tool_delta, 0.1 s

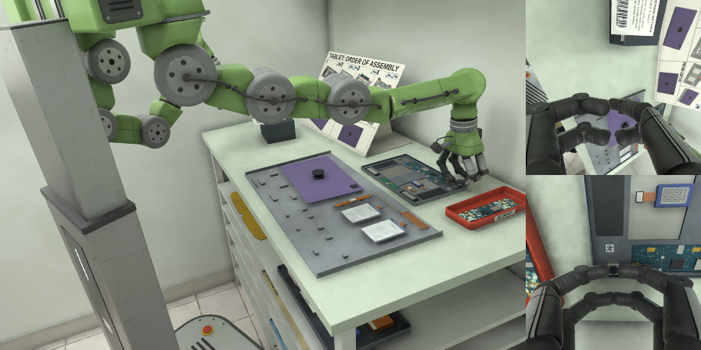R 457 529 888, 7 100 -1, -34 3 94, 8, tips 19 -11 131, 18 12 131, -18 6 129, -18 -6 129. L -113 361 1244, 49 87 -1, 86 -48 19, 0, tips 0 0 147, 18 -11 108, -18 -11 108, -18 11 109. Base. Camera 540, -6 45 89, 99 12 0

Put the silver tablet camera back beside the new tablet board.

R502500501500500500492t500506496i500490495m500494497r500506496 L500500500t500500500i500500500m500500500r500500500 B500500500
